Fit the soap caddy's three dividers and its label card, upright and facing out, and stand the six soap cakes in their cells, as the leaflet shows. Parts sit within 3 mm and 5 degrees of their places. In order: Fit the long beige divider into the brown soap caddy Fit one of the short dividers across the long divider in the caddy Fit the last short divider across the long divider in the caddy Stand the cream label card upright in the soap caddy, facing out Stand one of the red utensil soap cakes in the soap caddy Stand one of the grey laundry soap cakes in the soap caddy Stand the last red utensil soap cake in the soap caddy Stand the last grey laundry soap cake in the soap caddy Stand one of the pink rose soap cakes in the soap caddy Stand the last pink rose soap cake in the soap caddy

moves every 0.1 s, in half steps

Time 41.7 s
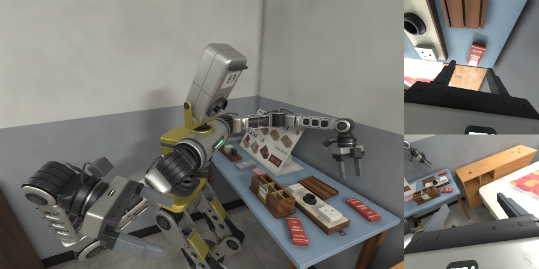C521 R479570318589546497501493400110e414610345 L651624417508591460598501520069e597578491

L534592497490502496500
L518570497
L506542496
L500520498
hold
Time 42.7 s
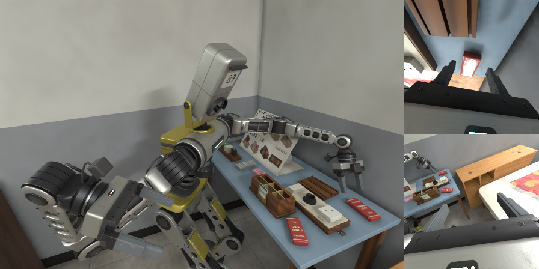C521 R479570318589546497501493400110e414610346 L655641415509590457598500519069e597587488

L502552488498502500500e499520484
L502550488
L502538490
L500526494
L500518498
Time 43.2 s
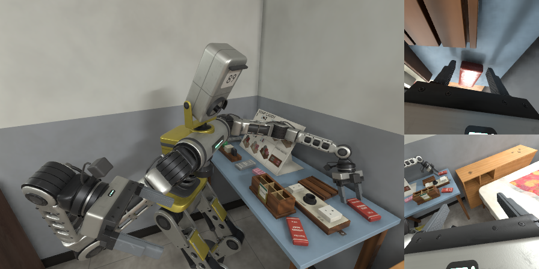C521 R479570318589546497501493400110e414610346 L655651413508590456598500519069e596592484

L502508498
hold
hold
hold
L500500500500500500467
hold
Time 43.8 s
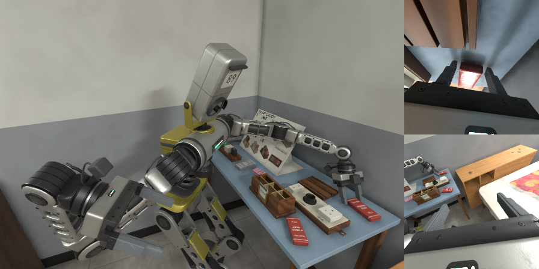C521 R479570318589546497501493400110e414610346 L655652413508590456598500519050e596593483

hold
hold
L500496500
L500488500
L498468498502502498500
L494446492502504496500
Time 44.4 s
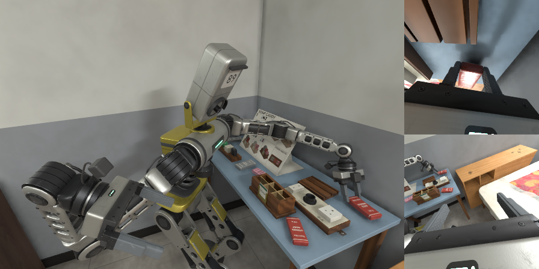C521 R479570318589546497501493400110e414610346 L655648413509590457598499518049e596591484

L483436477508516488500
L467438455519532477500
L456444435527546465500e505452470
L448448422531556457500
L445452418533560455500
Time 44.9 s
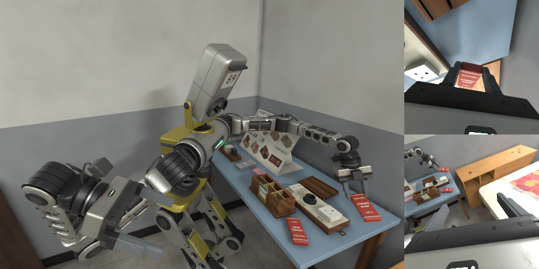C521 R479570318589546497501493400110e414610345 L644632398522593472593471477049e598581478

L443454414536560453500
L445452414536560453500
L445450412536560453500e485456421
L445450412533560455500e479456421
L443450412533560455500e471454419
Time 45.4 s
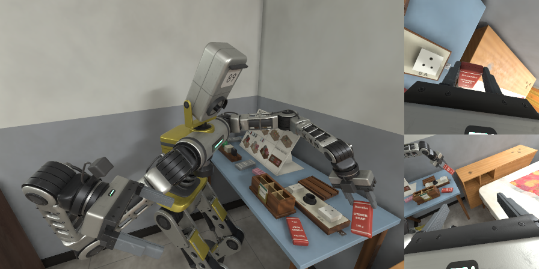C521 R479570318589546497501493400110e414610346 L629620374549585482547456423049e594569458

L445452412536560453500
L443448408536560453500
L443448408534560453500
L443448410533560455500
L449454418529554461500
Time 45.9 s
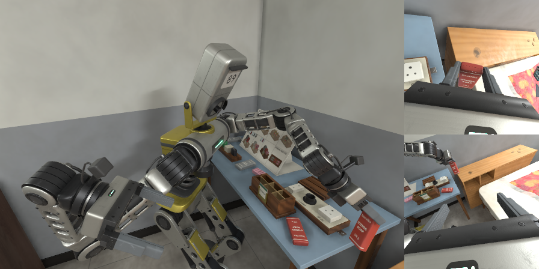C521 R479570318589546497501493400110e414610345 L614606350570566472481480404049e583560438

L460464437523542469500e463478457
L475478459515526478500
L489490484
hold
L500498500500500500500
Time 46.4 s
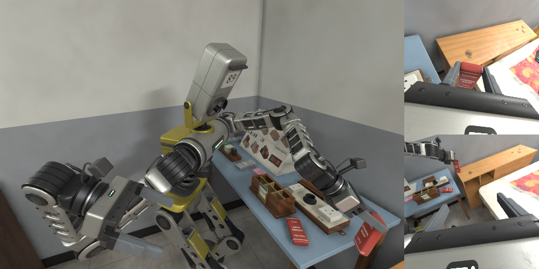C521 R479570318589546497501493400110e414610346 L609602343573559467464492407049e577557432

L500500500
hold
B500500503
B500500511
B500500523
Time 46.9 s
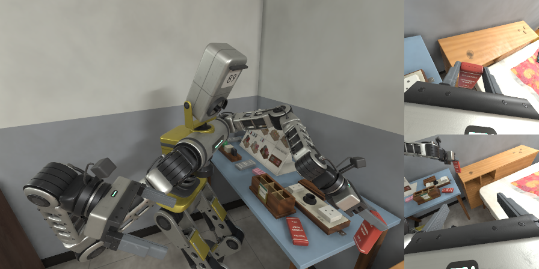C521 R482570318589546499503493400110e416610345 L611602346574559468466493406049e577557433

R502500500 L502500502 B500500535
B500500546
B500500555
L500498502 B500500564
R502500500 B500500570
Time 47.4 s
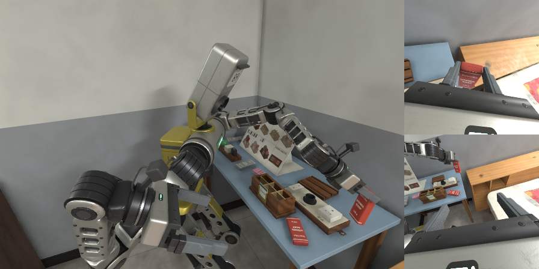C521 R505570319587546517522493403110e433610333 L626602372579559484485492401049e576557450

L502498502 B500500575
B500500578
B500500579
B500500577
L498500500 B500500573
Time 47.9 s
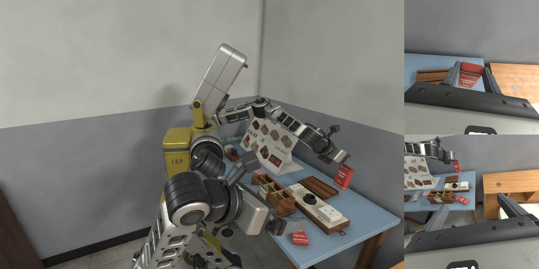C521 R538570330579546541549493413110e464610322 L639602415580559507514492401049e568557475

B500500568
B500500562
B500500553
R498500500 L500498498 B500500543
B500500532
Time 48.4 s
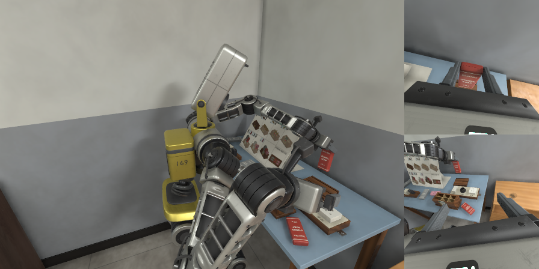C521 R558570342569546556566493425110e489610320 L640602446577559523534492406049e558557492

B500500520
R498500498 L498500498 B499500508
L500500496 B493500501
B482500497
R496498498 B468500496
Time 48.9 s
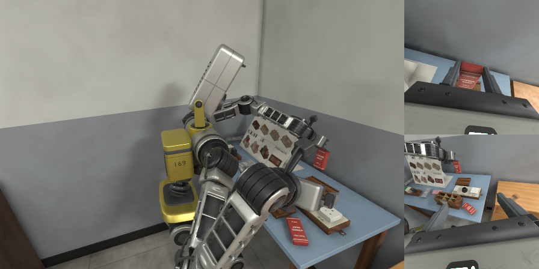C521 R555570342568546557567493426110e490610320 L635603447577559524535492407049e553557492

B456500495
B447500495
B441500494
B437501493
L498498500 B437501493
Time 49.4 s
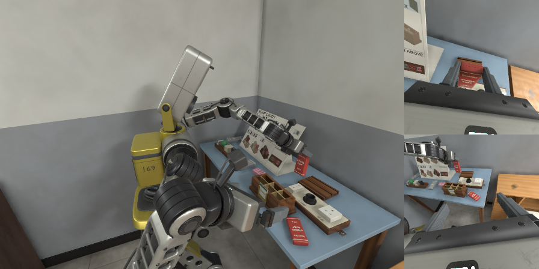C521 R523570333569546556565493425110e460610312 L606602436577559523533492406049e526557484

B440501493
B446500494
B454500495
B465500496
B477500497
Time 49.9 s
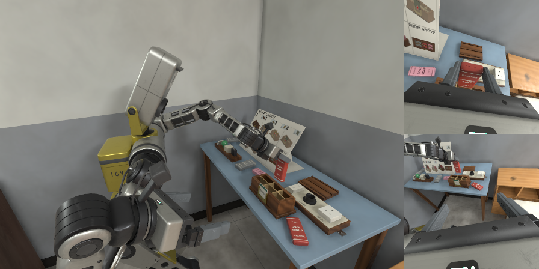C521 R496570326570546554564493423110e430610306 L581602428578559521531492405049e501557477

B490500498
hold
hold
hold
hold
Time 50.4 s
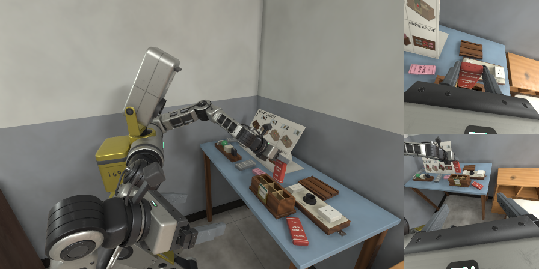C521 R495570326570546554564493423110e428610306 L580602427578559521531492405049e499557476

hold
hold
L498502498
L494508496
L492518496500502500500
L494524496
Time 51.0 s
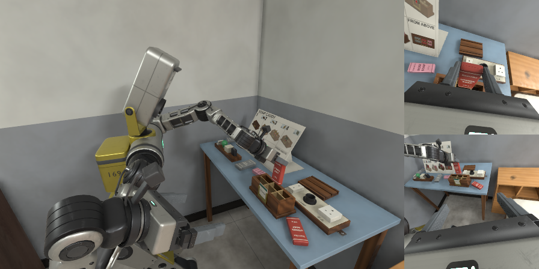C521 R495570326570546554564493423110e428610306 L579605427578559520530492405049e499558476

L498524498
L498520498
hold
L500502500
hold
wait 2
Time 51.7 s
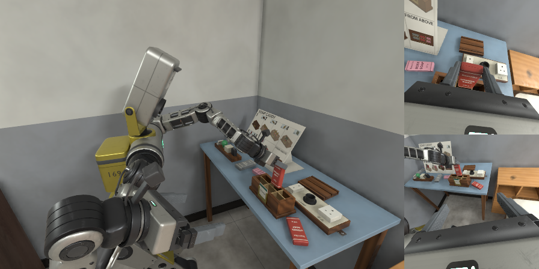C521 R495570326570546554564493423110e428610306 L579609426578559520530492405049e499560476

L498504500
L500508502
L502510504
L502508506
L500508506
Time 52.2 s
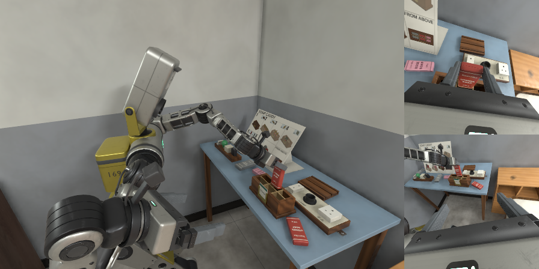C521 R495570326570546554564493423110e428610306 L579611427578559520530492405049e500561476

L498508500502500498500
L496506496504500496500
L494506494504500496500
L496506496502500496500
hold
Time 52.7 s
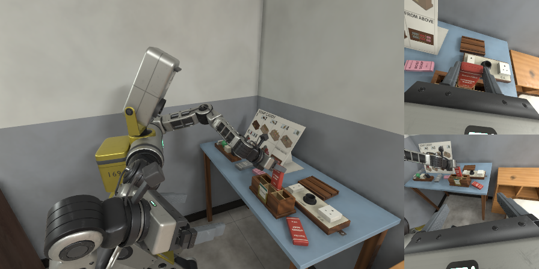C521 R495570326570546554564493423110e428610306 L578613427580556522530494405049e500562475

hold
hold
L496504496504500496500
L492510492508500492500
L488522490510498488500
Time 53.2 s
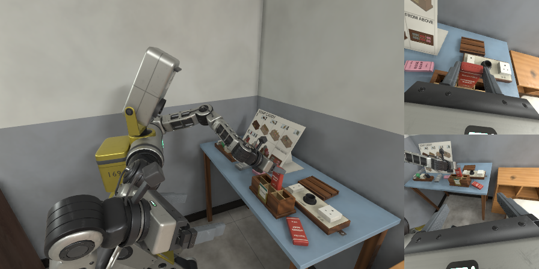C521 R495570326570546554564493423110e428610306 L577614425582552524530496405049e500563473

L488532490512498486500
L490542492510500488500
L494546496506500492500e504540492
L496536500e506540500
L498524500e502522502
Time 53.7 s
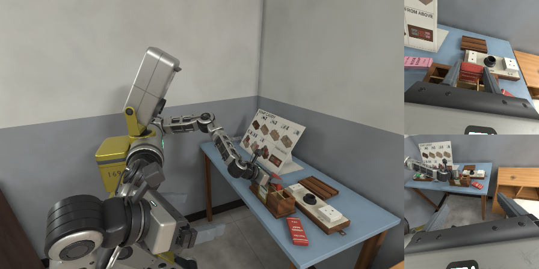C521 R495570326570546554564493423110e428610306 L575624424585545527531500405049e501571469

hold
hold
L500500500
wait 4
L502500502
hold
hold
L502500502500500500533
hold
L500500500
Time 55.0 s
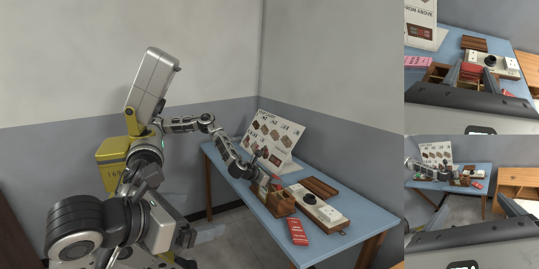C521 R495570326570546554564493423110e428610306 L575625424585545527530500405049e501572470

hold
hold
hold
L500498500
L498494500
L492480502
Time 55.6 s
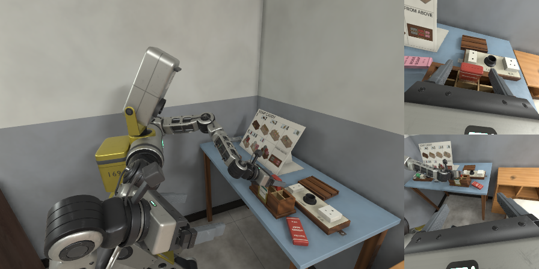C521 R495570326570546554564493423110e428610306 L575625424585545527530500405082e501571470

L484466503498496498500
L483462523490488496500
L486468556478478495500
L491480590468468493500
L496490614460458489500
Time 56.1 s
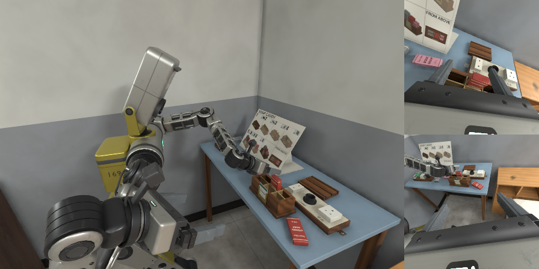C521 R495570326570546554564493423110e428610306 L572616435582546533544485412082e501567480

L498498624456454489500e491502586
L496502626456454489500
L490504624456454489500
L488506624456454489500
L486506624456452489500
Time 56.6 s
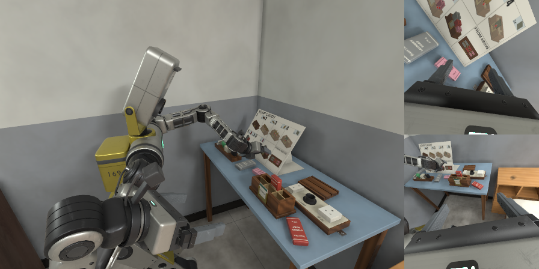C521 R495570326570546554564493423110e428610306 L570617469571554545571449451082e496569504

L484508624456452489500e461512583
L480510621456454489500e453510583
L478508619456454489500
L476510619456454489500
L474512619456452489500
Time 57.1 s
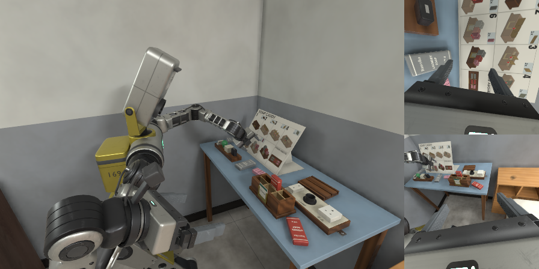C521 R495570326570546554564493423110e428610306 L565619501556568548573433509082e484574526

L470514617454452489500
L468514615454454489500e434510558
L466514615456454489500
L466514613456454487500
L462518611456454489500
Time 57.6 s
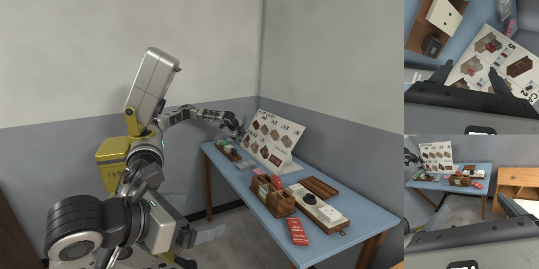C521 R495570326570546554564493423110e428610306 L557623533545581538549442565082e466578541

L460518611456454489500
L458518609456454489500
L457518607456454489500
L457520607456454489500e449502518
L455520605458454489500
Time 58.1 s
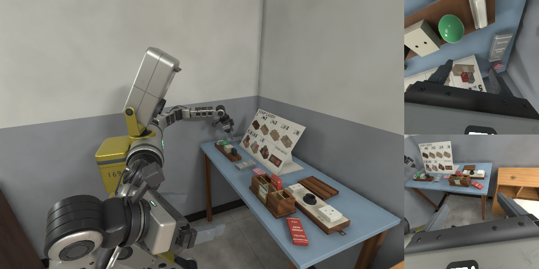C521 R495570326570546554564493423110e428610306 L546628562540589521509473596082e451581548

L457522599462458489500
L461530585466466489500
L474536565476476493500
L489534540488486498500
L499524518
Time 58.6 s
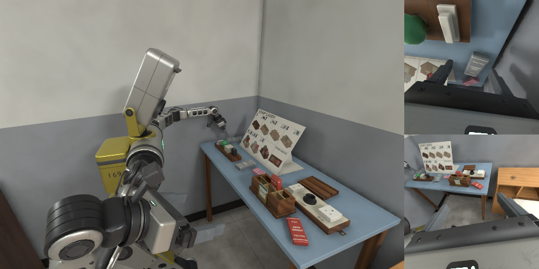C521 R495570326570546554564493423110e428610305 L538636582543590509480500598082e447584549

hold
L500502502500500500500
hold
hold
L502512506
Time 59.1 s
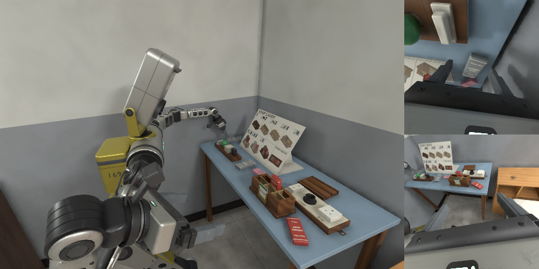C521 R495570326570546554564493423110e428611305 L538638583543590509480500598082e448585549

L504524512
L507542516
L509550516
L510548510
L508536506
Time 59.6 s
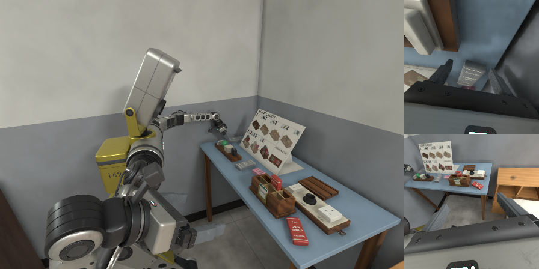C521 R495570326570546554564493423110e428611305 L540649586542590508480500598082e454589547

L506526502
L504516500
L502508500
hold
hold
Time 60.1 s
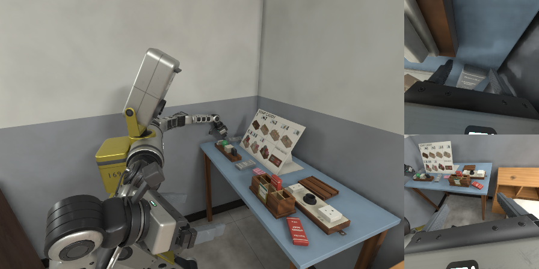C521 R495570326570546554564493423110e428611305 L540652587543590509480500598082e456591546

L500500500500500500461
hold
hold
hold
hold
L500494500
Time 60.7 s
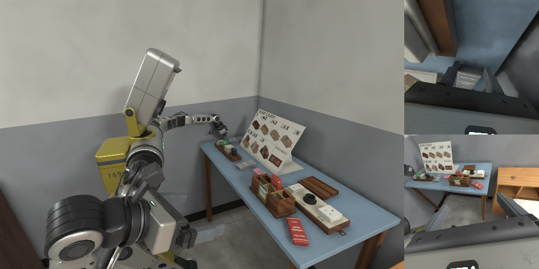C521 R495570326570546554564493423110e428611305 L540652587543590509480500598055e455591546

L500486500
L500468498
L500454494
L500450494e490472508
L502458494e490476504
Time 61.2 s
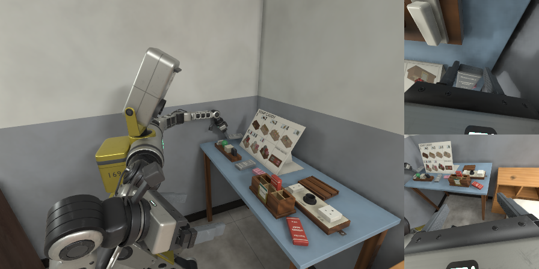C521 R495570326570546554564493423110e428610306 L540642586542590509480500598055e454587547

L500476496500500498500
hold
L500498500
hold
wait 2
L500482500504504500500
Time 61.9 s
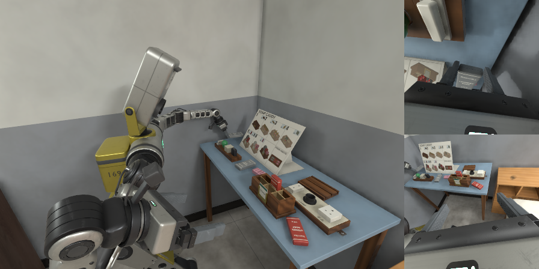C521 R495570326570546554564493423110e428610306 L540641585543590509480500598055e453585548

L502462500510510500500
L502430496518520503500
L502404492524530505500
L502386486530536505500
L505382478534540505500
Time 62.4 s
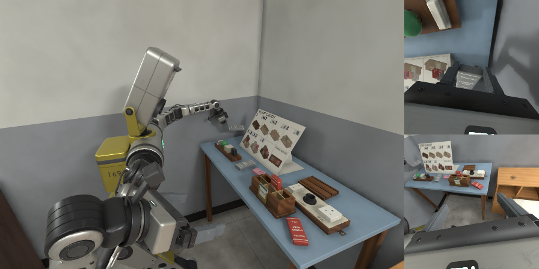C521 R495570326570546554564493423110e428610306 L541621584542589516502482598055e451579549

L509384466538544507500
L513388458540546507500e504460498
L516392446540548507500e506460496
L516396438542550509500e512464492
L518406429544552509500e510468492
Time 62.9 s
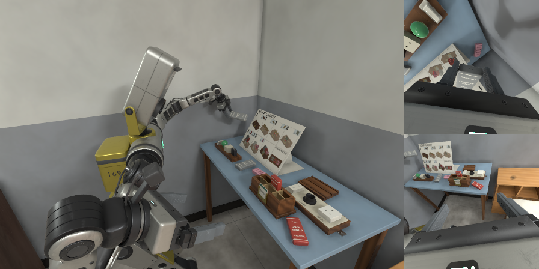C521 R495570326570546554564493423110e428610306 L544591571545584529544451575055e451569548

L521414419544552509500
L525424409542552507500
L527436403542552507500
L527448395542552509500
L528460389542550509500
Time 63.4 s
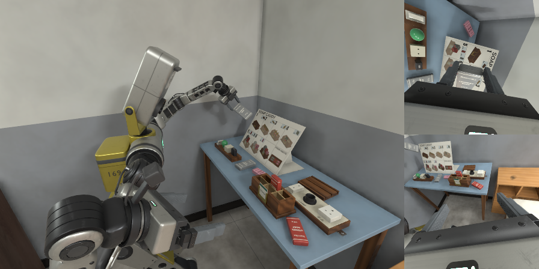C521 R495570326570546554564493423110e427610306 L550572546555575537573436521055e457562544

L530472387540548507500e531474477
L530482385538546507500e535474473
L530492381536544507500e539476469
L530500381534544507500
L528506381532542507500
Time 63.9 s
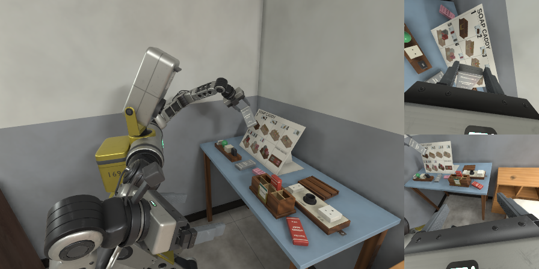C521 R495570326570546554564493423110e428610306 L558568515566566536575443466055e467556536

L528512381530538507500
L528518381530536507500
L528520383530536505500
L528524385528536505500e548488444
L528530385526534505500e546488437
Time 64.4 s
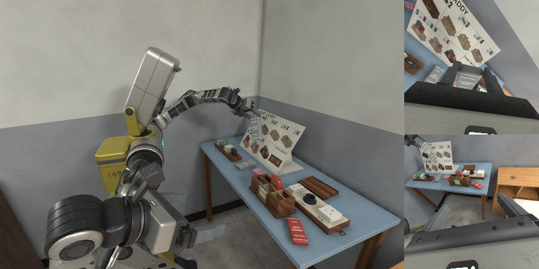C521 R495570326570546554564493423110e428610306 L565573483574560530560463429055e481553523

L526532385526532505500
L526536385524530505500
L526542389522528505500
L523548393522526505500
L519554409518522503500
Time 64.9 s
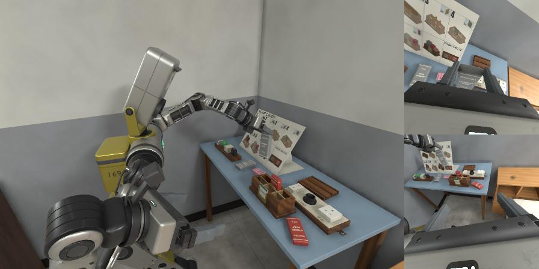C521 R495570326570546554564493423110e428610306 L572584453578558523539484409055e493554503

L514562428512516502500
L509568456506510502500
L507566478
L502552492e508520490
L500534494
